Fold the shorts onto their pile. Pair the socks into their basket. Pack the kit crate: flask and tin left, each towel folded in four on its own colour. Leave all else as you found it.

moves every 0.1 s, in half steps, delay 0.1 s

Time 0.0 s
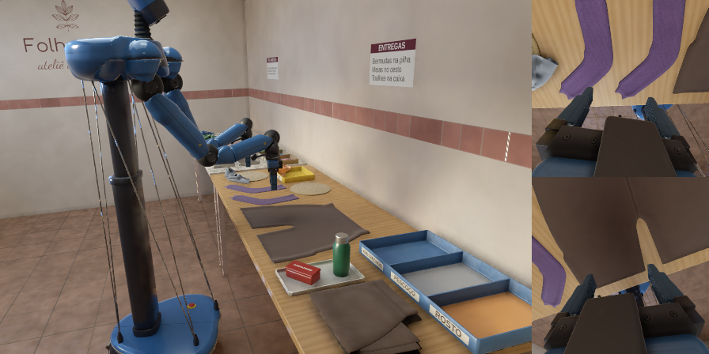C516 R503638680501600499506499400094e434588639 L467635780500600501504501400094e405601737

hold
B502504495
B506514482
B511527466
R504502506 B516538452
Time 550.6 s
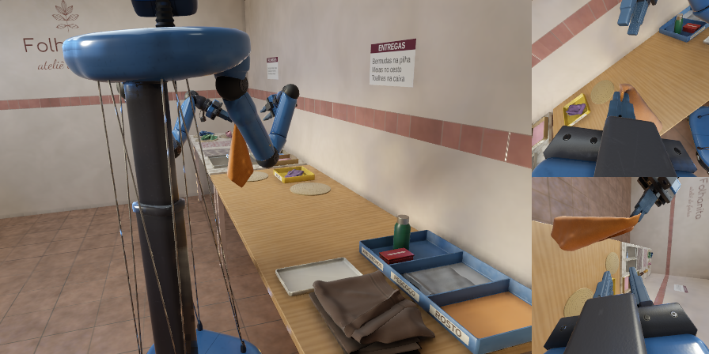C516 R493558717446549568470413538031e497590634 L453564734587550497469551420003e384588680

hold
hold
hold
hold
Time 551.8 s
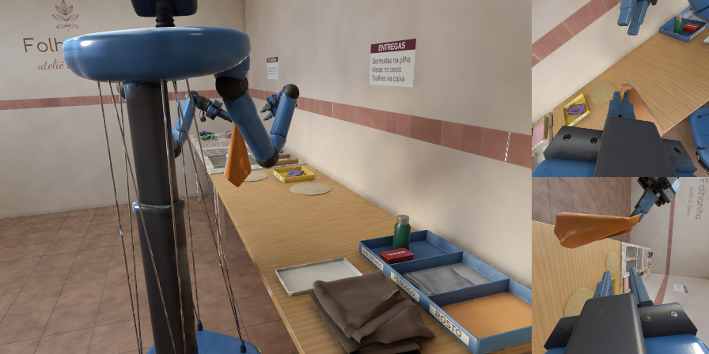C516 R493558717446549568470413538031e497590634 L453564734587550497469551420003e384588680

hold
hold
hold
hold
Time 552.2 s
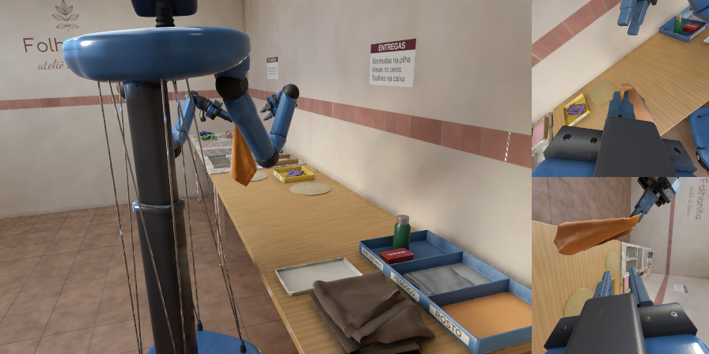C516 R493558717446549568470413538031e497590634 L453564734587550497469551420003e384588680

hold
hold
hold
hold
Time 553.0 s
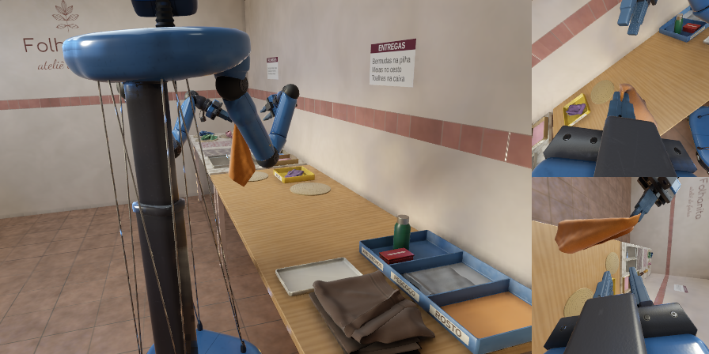C516 R493558717446549568470413538031e497590634 L453564734587550497469551420003e384588680

hold
hold
hold
hold
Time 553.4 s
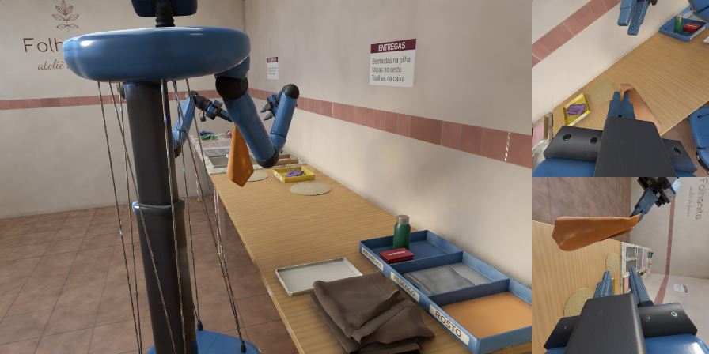C516 R493558717446549568470413538031e497590634 L453564734587550497469551420003e384588680

hold
hold
hold
hold
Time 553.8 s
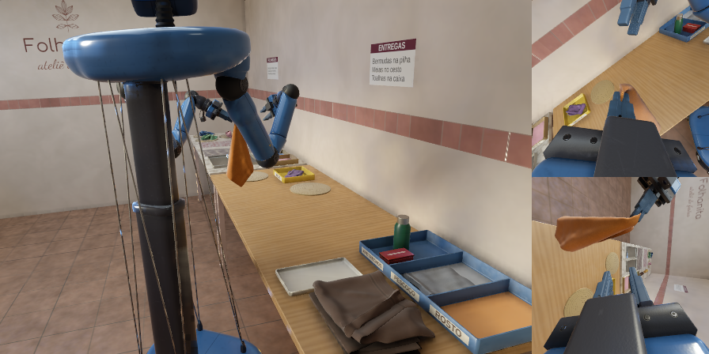C516 R493558717446549568470413538031e497590634 L453564734587550497469551420003e384588680

hold
hold
hold
hold
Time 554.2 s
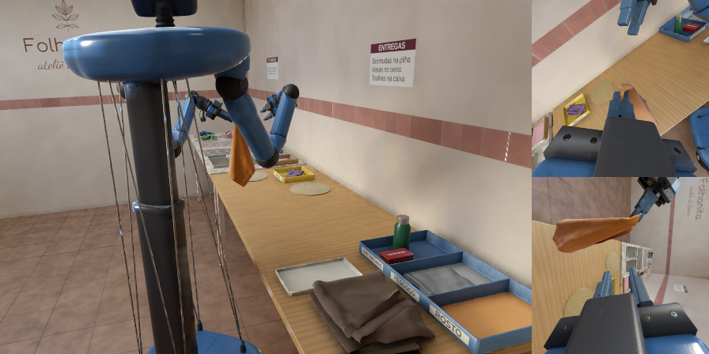C516 R493558717446549568470413538031e497590634 L453564734587550497469551420003e384588680

hold
hold
hold
hold
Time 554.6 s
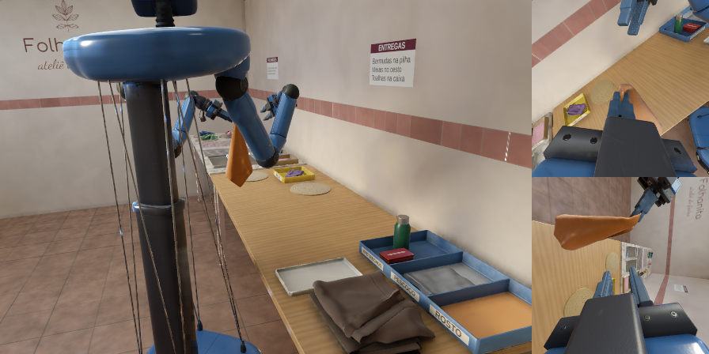C516 R493558717446549568470413538031e497590634 L453564734587550497469551420003e384588680

hold
hold
hold
R504502496498504502500 L500496502504496502500
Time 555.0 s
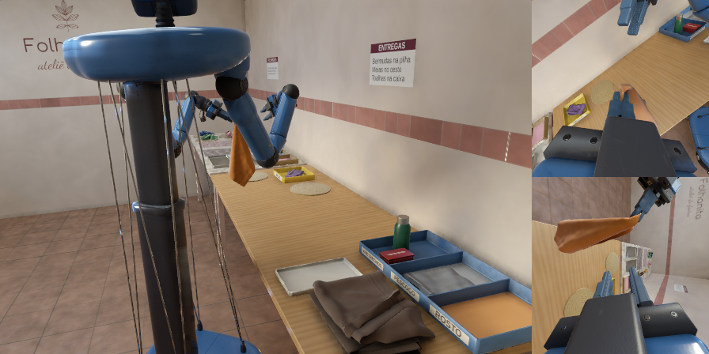C516 R493558717446549568470413538031e497590634 L453564734587550497469551420003e384588680

R508506493498508506500 L500492504508494504500
R511512489497512508500 L502492504510492505500
R513514487495514510500 L504492504510488505500
R515514483495516512500 L504492504512486507500
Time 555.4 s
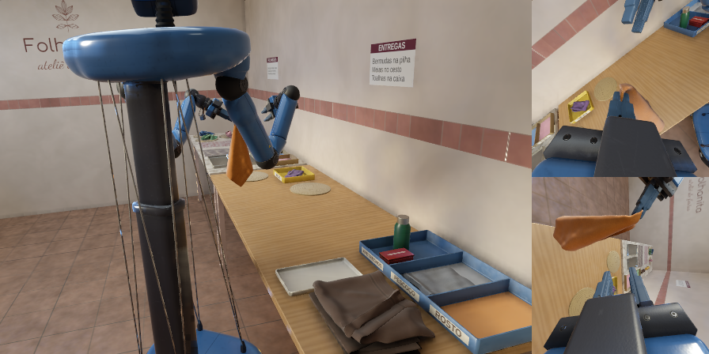C516 R494560716448548571475412541031e496592632 L453563735585552503470554421003e385588680

R517514479495518512500 L504490506513486509500
R517516481495520514500 L503490508515484509500
R517518483495520514500 L505490510517484509500
R517522483493522514500 L505490512517482511500
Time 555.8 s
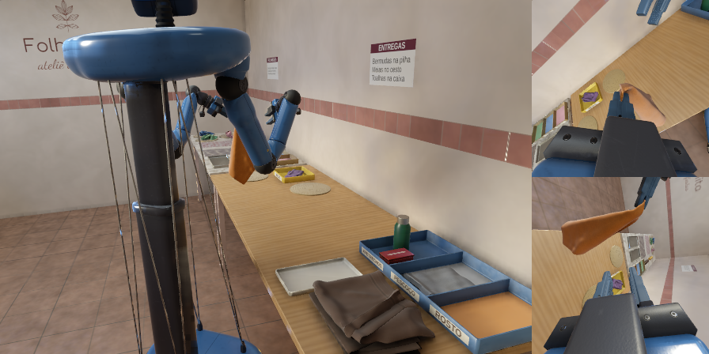C516 R498563712453546576490412547031e494595626 L454561736581556518476560423003e388588679

R515524483493522516500 L505488512517482511500
R515526483493522516500 L505488510517482511500
R515524483493522516500 L505490508517480511500
R513524483493522516500 L506490506517480511500
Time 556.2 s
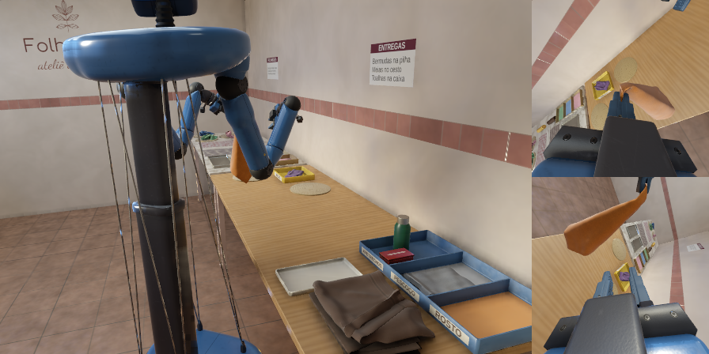C516 R502568708461545580508415552031e490599619 L456559739572559536480567429003e392588677

R511522485493522514500 L506490506517482509500
R505522486493520514500 L506490506517484509500
R503524488495520514500 L506492506515484511500
R501522492499518514500 L504492506513486515500
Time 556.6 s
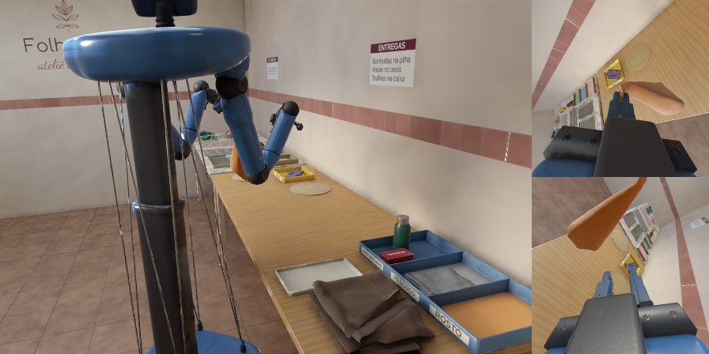C516 R504574705471545584528420553031e484602610 L457557741560559554484575436003e398588673

R498522494501516516500 L504492504513490517500
R498522494501516516500 L506494504511494519500
R498522494501516516500 L508494506511494521500
R496522494501516514500 L508492506511492521500
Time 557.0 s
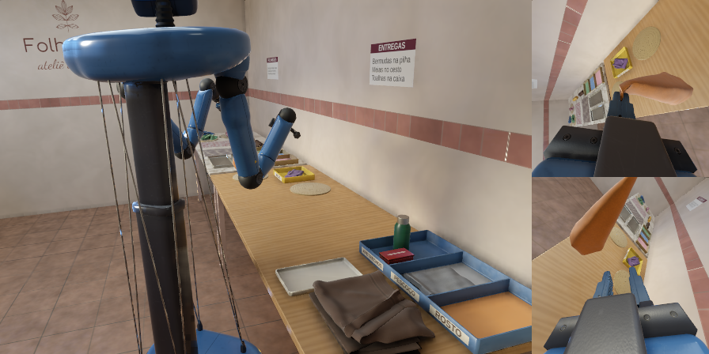C516 R504579703477542588544424548031e478604604 L458555742548561563478578442003e404585673

R494522494503516514500 L506492506511492521500
R495522492503516516500 L508492506511494521500
R495524492501516516500 L508494506509494519500
R493524492501516516500 L508494506511494519500
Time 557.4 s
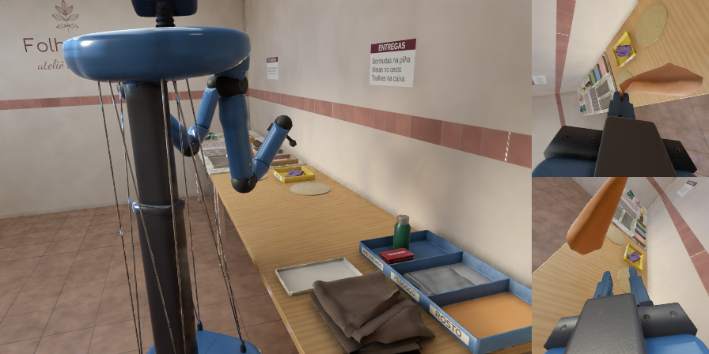C516 R503584702482539590557429542031e473605598 L460554744536562570469578446003e409583672

R490524493503514516500 L508494506511494521500
R490524495503514514500 L508494504511492521500
R492524496501516514500 L510494503511492521500
R490522495501516514500 L508494503511494521500
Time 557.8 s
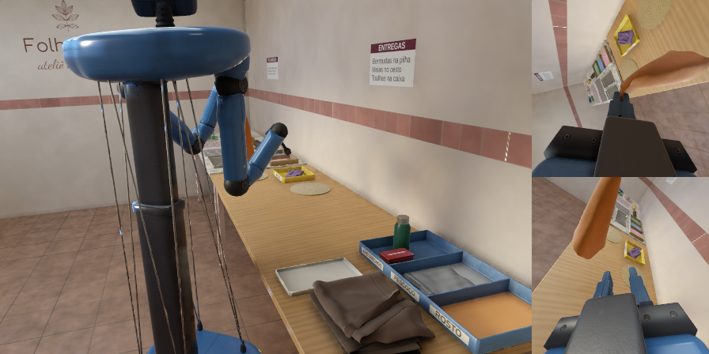C516 R501589701488536593569436533031e467605590 L461553745522561576460577450003e414581670

R488520497501514514500 L506494502511494521500
R490522495501514516500 L506494502511492521500
R490524493501514516500 L508494503511492521500
R488520495503514514500 L508496503511494521500
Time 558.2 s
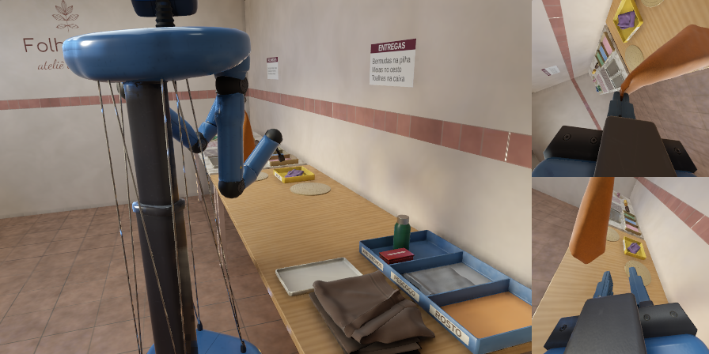C516 R499594700495534594580445524031e463605584 L463551746509557581451573453003e418579668

R488520495503514512500 L508498503511494521500
R488520495503512514500 L506498500507494522500
R486520497507510516500 L506496500500494524500
R482522501509510517500 L508496503498496528500
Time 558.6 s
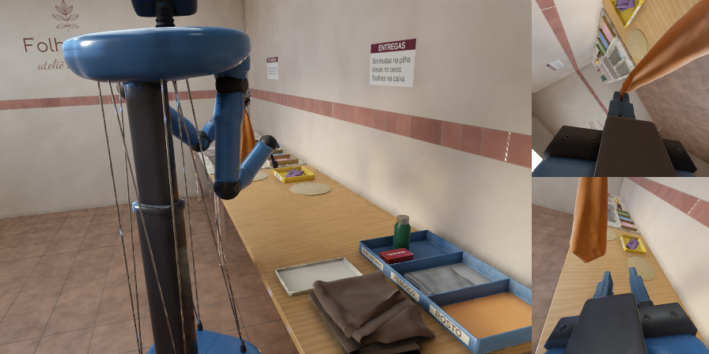C516 R497599699501531595588455514031e459603575 L465551746494552585440566455003e423576666

R480524501509508517500 L508498504498496530500
R480524503509508517500 L508498503498494528500
R482524503509510519500 L508498503498494528500
R480522503509510519500 L508498503498494530500
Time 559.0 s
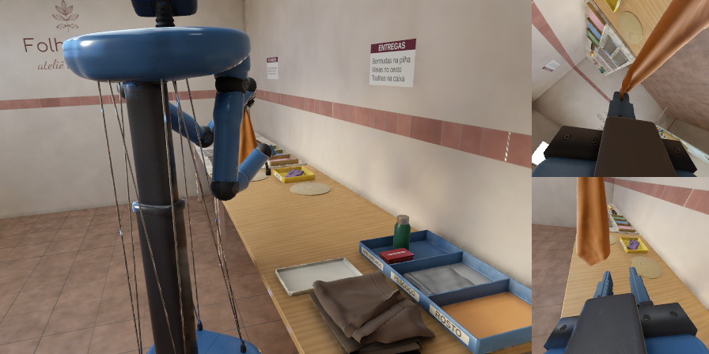C516 R492604700504525597594466504031e459602570 L467550747479550584429551451003e428571667

R480522503507508516500 L506498500498494530500
R480522505507508516500 L506498500498496530500
R480522505509508517500 L508498501498496530500
R480522505509508515500 L508498503498494528500
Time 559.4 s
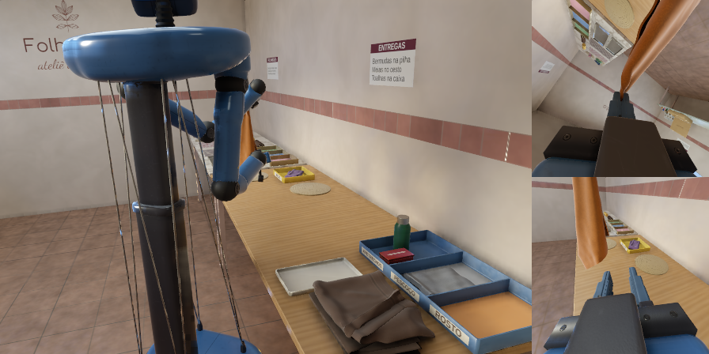C516 R489609700508521598597478497031e460601567 L468550747466546582422535448003e431567667

R480522505507508514500 L506496502498494526500
R480520507505508514500 L504498502498496524500
R482516507505506512500 L504498502498496524500
R484514505505506510500 L504498500499496522500
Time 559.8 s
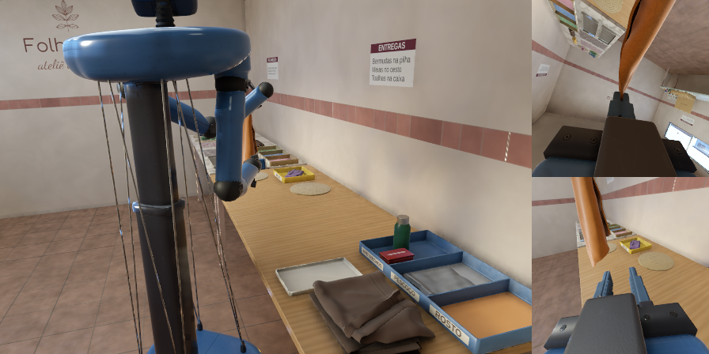C516 R485614702512516598599489490031e463601565 L470549748454539580419518444003e435562667

R484514503505506510500 L504498500499496518500
R486512503505504508500 L504500500499498516500
R488510503504502506500 L502500500499498512500
R490506501502502504500 L500500500500498506500
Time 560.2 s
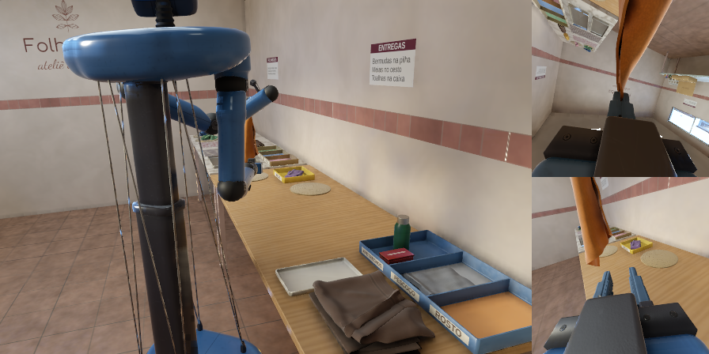C516 R481617703515513598599497486031e466601565 L471549748446532578419505442003e437558667

R496500500
hold
hold
hold
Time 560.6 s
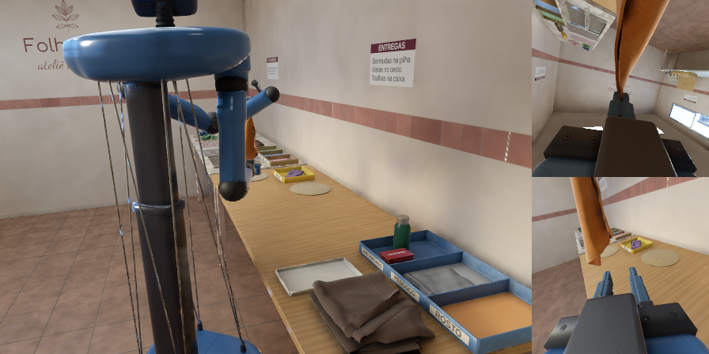C516 R480617703515513598599499485031e466601565 L471549748445530578419503441003e438558668

hold
hold
hold
hold
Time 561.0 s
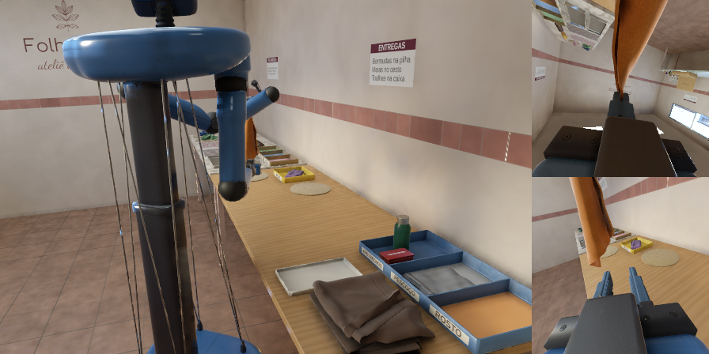C516 R480617703515513598599499485031e466601565 L471549748445531578419503441003e438558668

hold
hold
hold
hold
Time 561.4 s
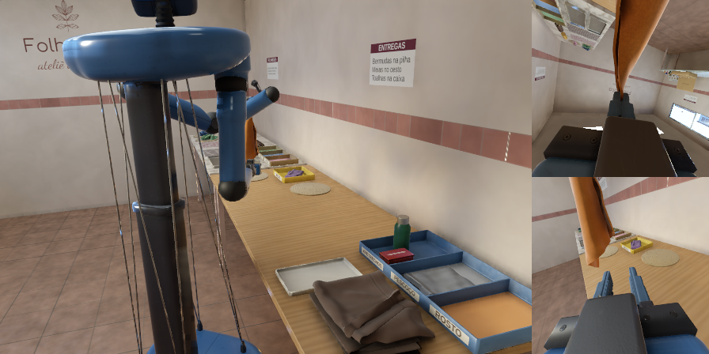C516 R480617703515513598599499485031e466601565 L471549748445531578419503441003e438558668

hold
hold
hold
hold
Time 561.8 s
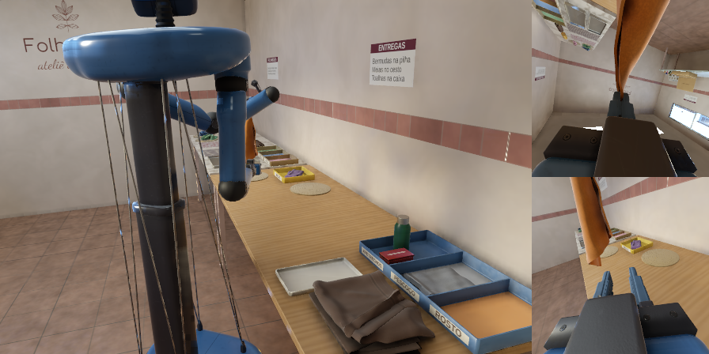C516 R480617703515513598599499485031e466601565 L471549748445531578419503441003e438558668

hold
hold
hold
hold
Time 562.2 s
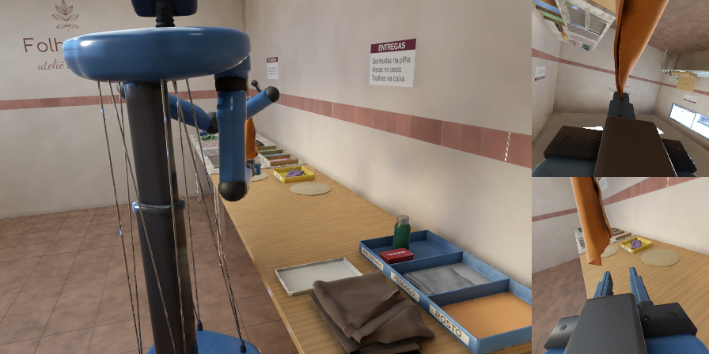C516 R480617703515513598599499485031e466601565 L471549748445531578419503441003e438558668

hold
hold
hold
hold
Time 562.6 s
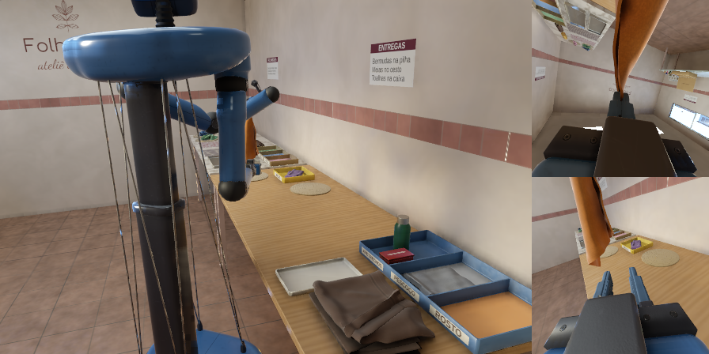C516 R480617703515513598599499485031e466601565 L471549748445531578419503441003e438558668

hold
hold
hold
hold
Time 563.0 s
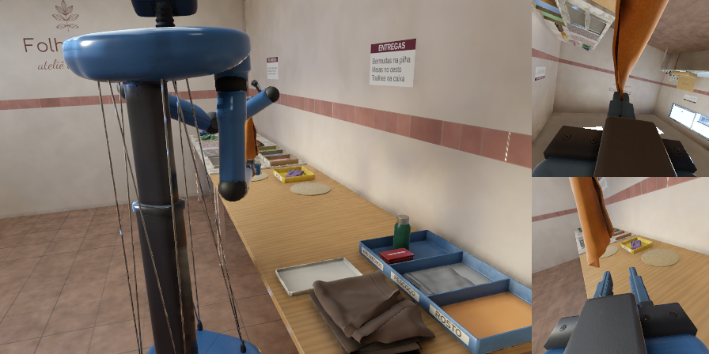C516 R480617703515513598599499485031e466601565 L471549748445531578419503441003e438558668

R504502500496498500500 L500500498498504502500
R506504500494496502500 L500500498498508502500
R510502501492494501500 L500500498500512500500
R510500501490492499500 L500498500502516500500
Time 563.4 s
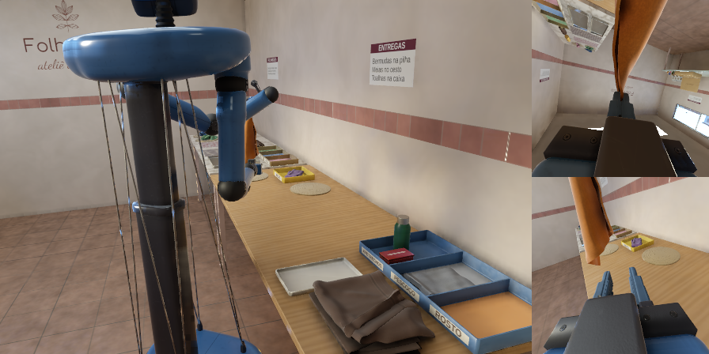C516 R481618703513516598599499487031e466601566 L471549748448531580417502445003e437559667

R508502503490490499500 L500498498500518500500
R510502505488488501500 L500498498500518500500
R510500505488488501500 L502498500502518500500
R510500503490488501500 L502500500500520500500
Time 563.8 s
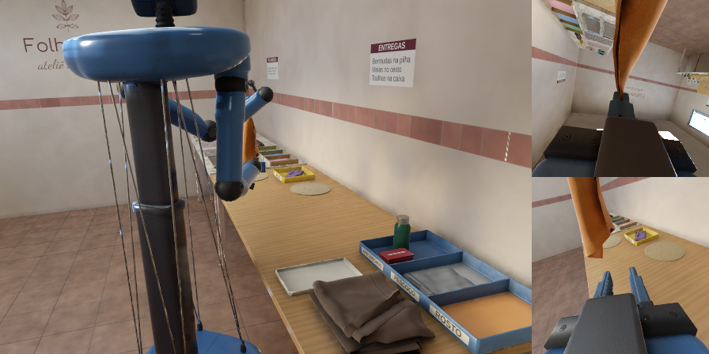C516 R484618704505524597600499495031e463602568 L471549748459531586410503457003e433566665

R512500503494488502500 L502500500500520500500
R512498507500486500500 L500500500500518500500
R511500509504484500500 L500500500500516500500
R511498509504484500500 L502498500500518500500
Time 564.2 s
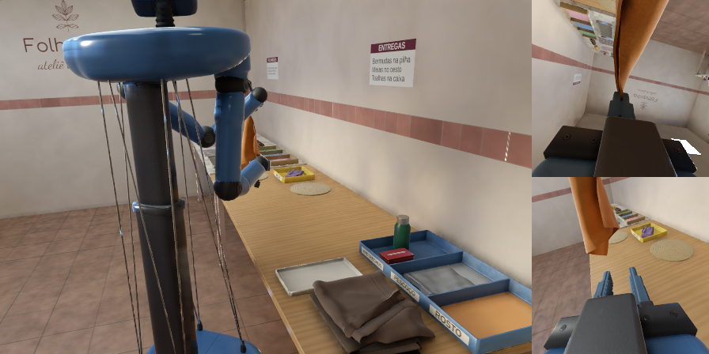C516 R486618705495527596600499505031e461603573 L471549748472531591405503470003e429572663

R511496511504484500500 L502498500502518500500
R511494515504484500500 L500500500502518500500
R511494517506482500500 L502500498500518500500
R509494515506482500500 L502500498500518500500
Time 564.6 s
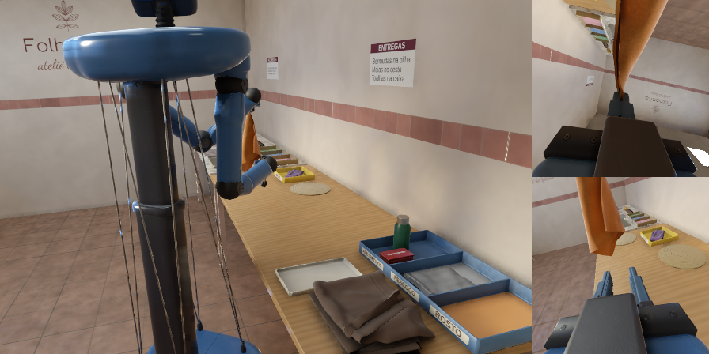C516 R488617708483523596598499518031e462604579 L471549748485531594401503483003e425577662

R507496514504484502500 L500498500500520500500
R505496512504484502500 L500498500500520500500
R503494512504482500500 L500498498500518500500
R503494512504482500500 L500498498500518500500
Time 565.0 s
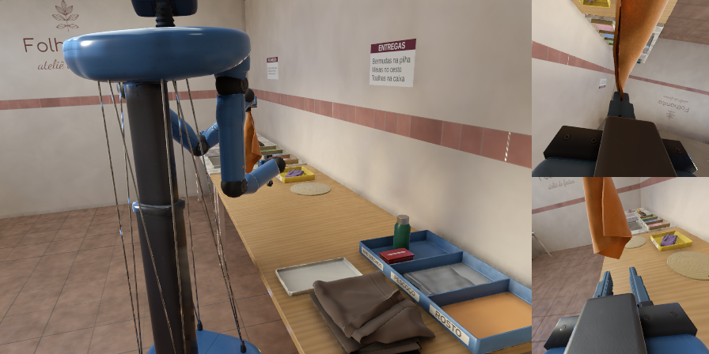C516 R490617711470519593595499531031e465605587 L472549748499531595400503498003e421581661

R503494512506484502500 L502498498500520500500
R501494512508484504500 L502500498500520500500
R499492514508484504500 L500500496500520500500
R499494516508482504500 L500500496502522500500
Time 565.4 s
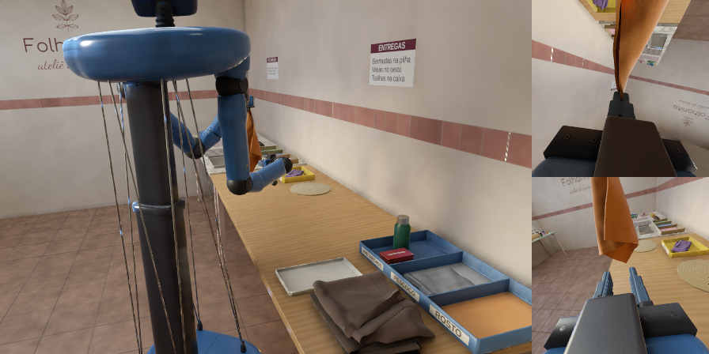C516 R490615713458514590590499543031e470605594 L472549748512531594401503512003e417584661

R499496516508482504500 L500500496502522500500
R499494514508482504500 L500500498500522500500
R499494514508484504500 L500498498500522500500
R499496514508484504500 L500500498500520500500
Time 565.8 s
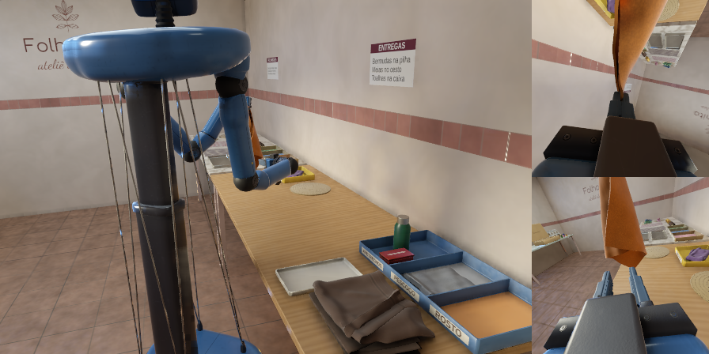C516 R490614717445507584584499555031e476605602 L472549747528530591404502529003e412587661

R499496512508484504500 L500502498500518500500
R499496510506486504500 L500500496500516500500
R497496508504490504500 L500500496500514500500
R498496506504492502500 L502498498500512500500
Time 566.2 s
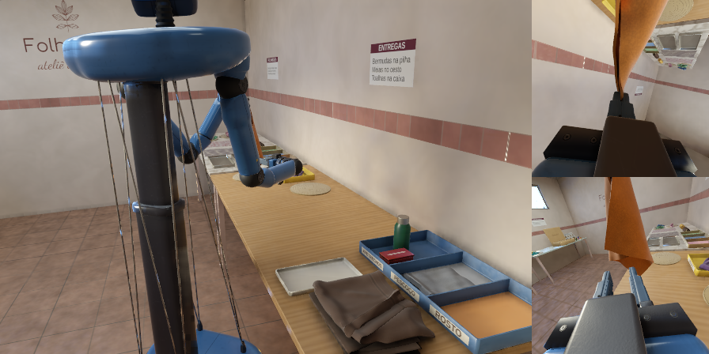C516 R490613720436500577577499564031e482602611 L472549747540530586409502542003e407590661

R498496504
hold
hold
hold
